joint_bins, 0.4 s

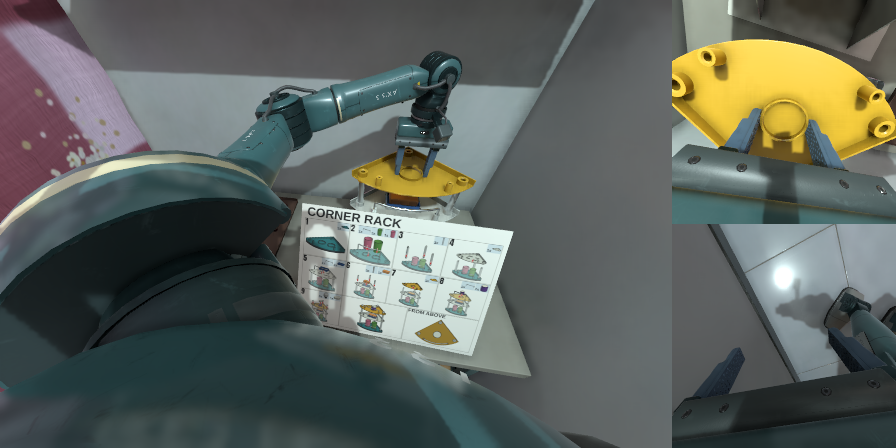R joints -14 24 -41 31 -127 8 -38, 32 -377 443, 1 -3 -100, -53 85 -3, 110. L joints 84 49 -72 77 -97 103 70, 537 334 1070, -1 0 -100, -68 73 0, 58. Torso joints 458. Base. Head 52 46. Camera 79 63 1387, 43 55 -72, 78 -62 0

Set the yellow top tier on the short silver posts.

128 128 129 129 126 129 129 255 125 128 127 128 127 125 128 112 128 128 128 128 128 128
